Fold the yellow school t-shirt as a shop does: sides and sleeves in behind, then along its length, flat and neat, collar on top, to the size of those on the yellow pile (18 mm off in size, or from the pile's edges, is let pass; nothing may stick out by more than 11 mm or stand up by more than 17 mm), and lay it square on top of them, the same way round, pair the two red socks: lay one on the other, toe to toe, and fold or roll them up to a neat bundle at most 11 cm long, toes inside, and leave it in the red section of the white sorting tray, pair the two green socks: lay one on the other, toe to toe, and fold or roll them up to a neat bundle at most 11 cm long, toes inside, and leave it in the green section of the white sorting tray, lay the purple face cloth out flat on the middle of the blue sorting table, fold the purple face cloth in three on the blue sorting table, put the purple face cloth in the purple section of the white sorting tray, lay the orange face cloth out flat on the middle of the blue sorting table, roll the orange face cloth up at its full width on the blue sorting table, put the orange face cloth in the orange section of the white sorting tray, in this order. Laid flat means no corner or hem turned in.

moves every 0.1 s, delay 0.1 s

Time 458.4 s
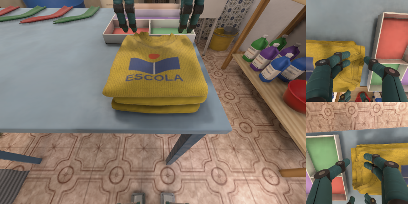C554 R521527336500600503499503400032t500475645i512524646m488524646e576445290 L485527336500600503501497600032t500525645i512476647m488476647e432439291 E500554

R500501500 L500502500t500499500m500501500
R499503500t500504499i500497499m500497499 L500503501i500501500
R499504500t500499500i500500501m500500501 L500505501
R500505500499501500500t500503500i500498500m500498500 L500506500499500501500
R500505500t500500501i500500501m500500501 L500507500
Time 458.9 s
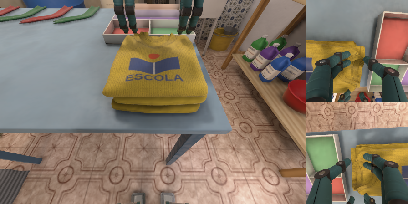C554 R521529336500600503499503400030t500476645i512523647m488523647e576446290 L485528336500600503501497600030t500524645i512477646m488477647e432440291 E500554

R499506500499500500500 L500507500499500500500
R499506500 L499507501
R499506499499500500500 L499506501499499500500
R499505499 L499504501
